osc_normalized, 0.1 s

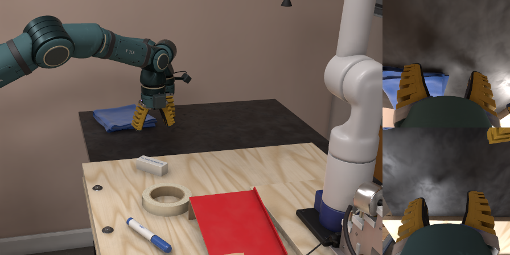R 664 10 49, 0 0 -100, 98 17 0, 67. L 729 169 25, -1 1 -100, 14 -99 -1, 75. Camera 366 -1428 629, 26 89 -37, 96 -27 3

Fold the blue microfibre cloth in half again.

[0.000, 0.000, 0.000, 0.000, 0.000, 0.000, -0.52, 0.000, 0.000, 0.000, 0.000, 0.000, 0.000, -0.60]
